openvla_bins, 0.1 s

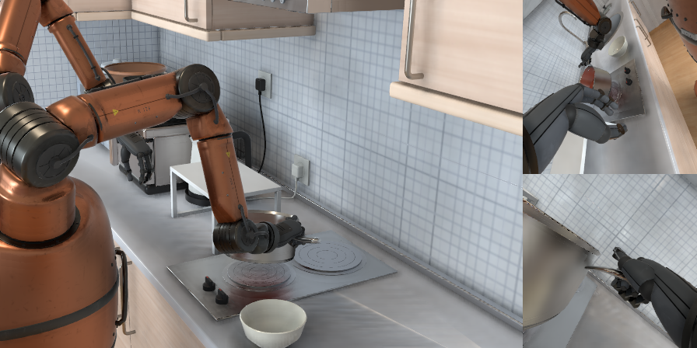R 75 164 1531, 31 61 73, 71 -66 24, 0, tips 46 84 65, 18 34 57, 4 35 52, -10 35 47. L -303 10 1662, -1 95 33, -86 -18 47, 24, tips 13 -21 104, 20 -58 105, 5 -57 105, -8 -34 55. Camera 776, 1 -95 -32

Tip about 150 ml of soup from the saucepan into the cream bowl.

128 127 127 129 128 128 0 128 128 128 128 128 128 128 128 128 128 128 128 128 128 128 128 128 128 76 128 128 128 128 128 128 128 128 128 128 128 128
